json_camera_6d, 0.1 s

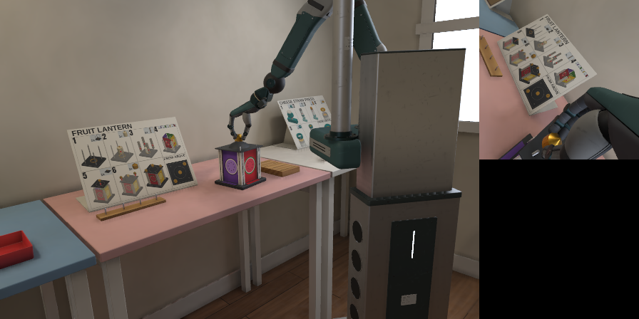R -3 -88 1333, -7 95 32, -91 -19 37, 17, tips 14 28 125, 22 58 125, 4 61 125. Base. Camera 437, -4 -97 -24
{"arm": {"position": [-0.003, -0.088, 1.333], "rotation": [-0.411, 0.261, -0.874, -0.909, -0.190, 0.371], "gripper": 0.017, "thumb": [0.014, 0.028, 0.125], "index": [0.022, 0.058, 0.125], "middle": [0.004, 0.061, 0.125]}, "base": [0.000, 0.000, 0.000]}

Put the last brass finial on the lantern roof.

{"arm": {"position": [-0.003, -0.072, 1.337], "rotation": [-0.402, 0.270, -0.875, -0.914, -0.179, 0.365], "gripper": 0.003, "thumb": [0.015, 0.036, 0.123], "index": [0.021, 0.053, 0.124], "middle": [0.004, 0.059, 0.124]}, "base": [0.000, 0.000, 0.000]}
